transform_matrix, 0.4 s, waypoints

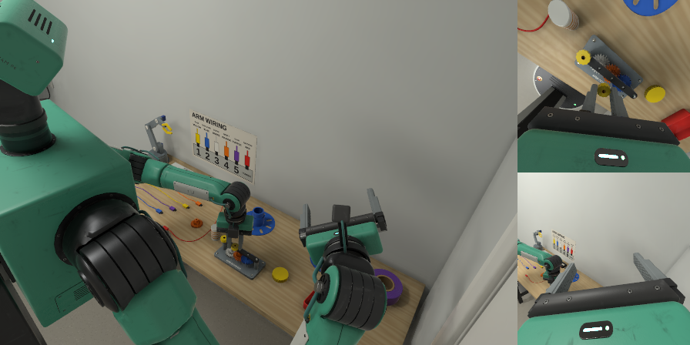R 411 -401 554, 80 59 -7, 56 -71 43, 110. L 499 -42 96, 1 0 -100, 60 -80 0, 25. Base. Camera -59 -610 970, 61 53 -59, 68 -73 5
right matrix: -0.202 0.562 0.802 0.411 0.380 -0.710 0.593 -0.401 0.902 0.425 -0.070 0.554; gripper: 0.110
left matrix: 0.803 0.596 0.006 0.499 0.596 -0.803 0.000 -0.042 0.005 0.003 -1.000 0.096; gripper: 0.025
base: 0.000 0.000 0.000

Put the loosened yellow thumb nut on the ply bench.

right matrix: -0.203 0.561 0.802 0.411 0.381 -0.710 0.593 -0.401 0.902 0.426 -0.070 0.554
left matrix: 0.949 -0.315 0.001 0.475 -0.315 -0.949 0.002 0.016 0.000 -0.002 -1.000 0.084; gripper: 0.012
